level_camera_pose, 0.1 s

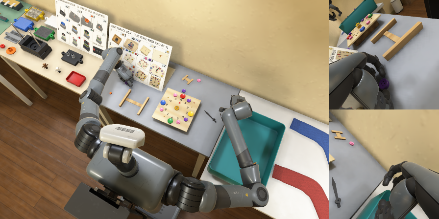R 322 1138 567, 0 100 0, 26 0 97, 18, tips 17 23 107, 26 70 109, 6 43 75, -13 40 67. L -288 1284 839, 1 100 0, -82 0 58, 17, tips 18 -23 107, 26 -70 109, 6 -44 75, -13 -40 66. Base. Camera 1283, -3 89 45, 100 4 0
R580784392500600500526500597018t500500500i500500500m500500500r500500500 L428821460501600500418500558017t500500500i500500500m500500500r500500500 B500500500

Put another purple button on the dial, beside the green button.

Ri500501501r500500499 L428821460501600500418500558011t500495501i500504501m500500499
